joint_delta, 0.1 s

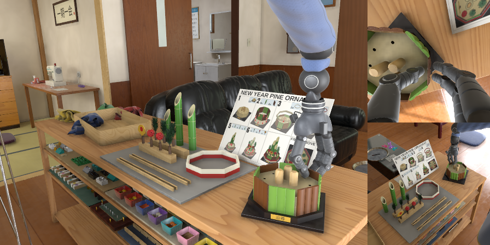R joints 72 52 -99 65 -62 -3 128, 812 -612 101, 3 -2 -100, 91 -41 4, 18, tips 0 -22 177, 15 19 178, -15 19 178. Torso joints 933. Camera -20 -967 476, 66 71 -25, 73 -69 -4

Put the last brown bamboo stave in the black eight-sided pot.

R509508505516487495505499t500501501i500500500m500501500
